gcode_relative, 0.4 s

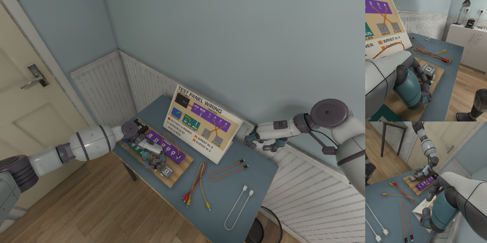R 602 -377 336, 1 0 -100, 10 100 0, 10, tips 24 37 133, 26 80 135, 9 54 93. L 553 52 37, -58 -22 -79, -29 96 -5, 0, tips 26 -43 133, 27 -70 135, 9 -56 82. Base. Camera 233 -125 910, 60 9 -80, 18 -98 3

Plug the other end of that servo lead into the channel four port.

T1 G91 G1 X0.0 Y0.0 Z0.0 A0.0 B0.0 C0.0 S9.8
T2 G91 G1 X1.7 Y0.8 Z16.1 A1.5 B-5.5 C3.0 S0.0
T2 M100 (thumb) -1.4 3.0 2.2
T2 M100 (index) -1.0 -3.0 2.4
T2 M100 (middle) 0.0 -0.5 -2.5
